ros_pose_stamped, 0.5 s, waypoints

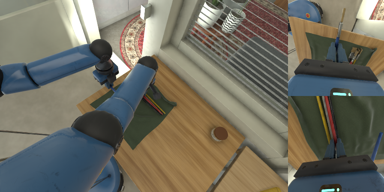R 543 14 31, 0 1 -100, -100 -8 0, 10. L 437 136 67, 0 0 -100, 100 8 0, 10. Base. Camera 293 -200 679, 35 27 -90, 76 -65 9
right_pose: {position: {x: 0.5434, y: 0.0138, z: 0.0309}, orientation: {x: -0.735, y: 0.678, z: 0.003, w: 0.001}}
right_gripper: {position: 0.0099}
left_pose: {position: {x: 0.4374, y: 0.1365, z: 0.0673}, orientation: {x: 0.680, y: 0.733, z: -0.002, w: 0.001}}
left_gripper: {position: 0.0099}
base: {forward: 0.0000, left: 0.0000, turn_left: 0.000}

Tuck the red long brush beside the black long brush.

right_pose: {position: {x: 0.5431, y: 0.0142, z: 0.0296}, orientation: {x: -0.735, y: 0.678, z: 0.002, w: 0.000}}
right_gripper: {position: 0.0249}
left_pose: {position: {x: 0.4375, y: 0.1365, z: 0.0673}, orientation: {x: 0.680, y: 0.733, z: -0.003, w: 0.001}}
left_gripper: {position: 0.0000}
